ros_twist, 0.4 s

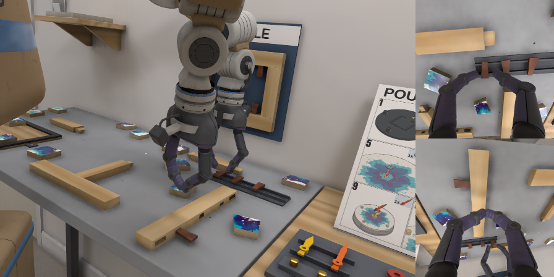R 341 62 892, 1 22 -97, -69 71 16, 0, tips 0 -4 144, 0 6 145. L 458 251 857, 0 0 -100, 67 -74 0, 27, tips 0 23 145, 0 -20 145. Base. Camera 260 -439 1125, 21 94 -28, 98 -19 10

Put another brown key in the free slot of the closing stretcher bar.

right_twist: {linear: {x: -0.001, y: 0.000, z: 0.000}, angular: {x: 0.00, y: 0.00, z: 0.00}}
right_gripper: {position: 0.000}
right_thumb: {thumb_x: 0.000, thumb_y: 0.000, thumb_z: 0.000}
right_index: {index_x: 0.000, index_y: 0.000, index_z: 0.000}
left_twist: {linear: {x: 0.000, y: -0.002, z: -0.036}, angular: {x: 0.00, y: 0.00, z: 0.00}}
left_gripper: {position: 0.024}
left_thumb: {thumb_x: 0.000, thumb_y: 0.021, thumb_z: 0.012}
left_index: {index_x: 0.000, index_y: -0.037, index_z: 0.018}
cmd_vel: {linear: {x: 0.000, y: 0.000}, angular: {z: 0.000}}
